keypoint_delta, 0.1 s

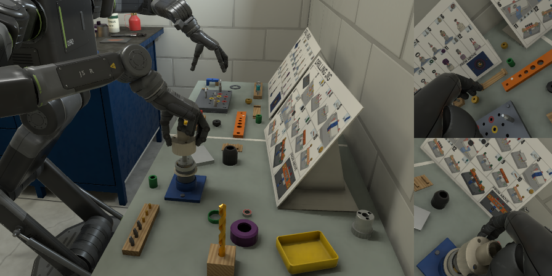R -59 388 741, 0 100 0, 99 -1 12, 52, tips 15 12 125, 24 79 125, 6 79 125, -10 42 56, -22 42 51. L 2 362 1261, 0 100 0, -99 0 13, 96, tips 15 12 123, 21 -106 124, 4 -106 125, -13 -107 122, -28 -104 102. Base. Camera 1334, 0 46 89, 100 1 0

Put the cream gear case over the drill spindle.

R499501501515499501485499498t501521497i499490499m500489498r500500500l500500500 L499500500501500500501499500 B500500500
